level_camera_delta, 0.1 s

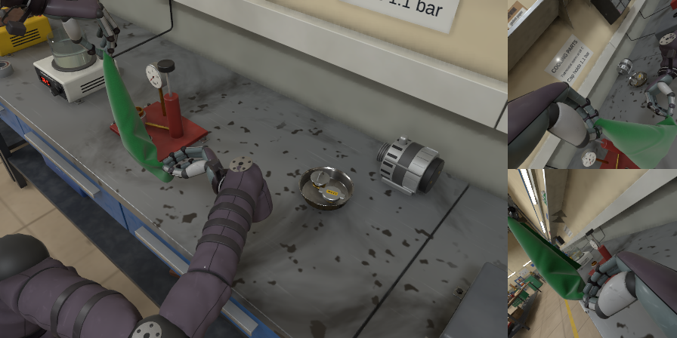R -203 676 740, -95 25 16, 15 -7 99, 0, tips 15 35 139, 21 49 140, 4 48 140, -13 44 136, -27 47 121. L -315 428 823, 18 94 29, -92 26 -30, 0, tips 14 -34 140, 21 -45 142, 4 -45 141, -13 -43 136, -27 -44 121. Camera 856, 0 68 73, 100 0 0

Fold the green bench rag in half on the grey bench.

R493506505500501501500t500503499i500498499m500499500r500501500 L500500500505499501501t502486496i498509496m501504498r500500500l500499500
